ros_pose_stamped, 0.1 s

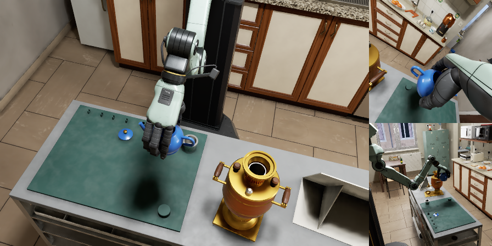R 734 100 332, 0 0 -100, 100 -4 0, 91, tips 19 6 149, 26 116 152, 5 115 150, -17 113 146. Base. Camera 1274 298 1093, -61 -18 -77, -33 94 4
pose: {position: {x: 0.7336, y: 0.1000, z: 0.3319}, orientation: {x: -0.721, y: -0.693, z: -0.003, w: 0.000}}
gripper: {position: 0.0909}
thumb: {thumb_x: 0.0194, thumb_y: 0.0055, thumb_z: 0.1489}
index: {index_x: 0.0261, index_y: 0.1155, index_z: 0.1517}
middle: {middle_x: 0.0053, middle_y: 0.1155, middle_z: 0.1501}
ring: {ring_x: -0.0166, ring_y: 0.1127, ring_z: 0.1456}
base: {forward: 0.0000, left: 0.0000, turn_left: 0.000}

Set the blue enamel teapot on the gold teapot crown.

pose: {position: {x: 0.7387, y: 0.1291, z: 0.3470}, orientation: {x: -0.724, y: -0.690, z: -0.002, w: 0.000}}
gripper: {position: 0.0756}
thumb: {thumb_x: 0.0189, thumb_y: 0.0235, thumb_z: 0.1483}
index: {index_x: 0.0253, index_y: 0.1105, index_z: 0.1527}
middle: {middle_x: 0.0059, middle_y: 0.1039, middle_z: 0.1498}
ring: {ring_x: -0.0166, ring_y: 0.1125, ring_z: 0.1457}
